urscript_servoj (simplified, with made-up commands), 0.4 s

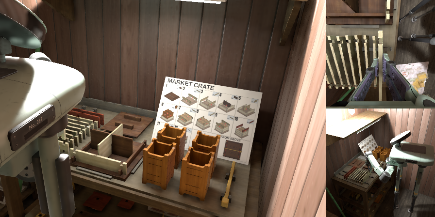R joints -98 104 57 135 56 101 54, 478 117 135, 0 -1 -100, -99 15 0, 8. Torso joints 603. Base. Camera -379 -470 663, 90 15 -41, 19 -98 6
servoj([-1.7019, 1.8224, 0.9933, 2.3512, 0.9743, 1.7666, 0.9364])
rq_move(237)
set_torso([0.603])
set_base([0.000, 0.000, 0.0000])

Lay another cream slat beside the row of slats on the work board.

servoj([-1.7694, 1.8192, 1.1089, 2.4266, 1.0605, 1.6655, 0.9814])
rq_move(254)
set_torso([0.602])
set_base([0.000, 0.000, 0.0001])
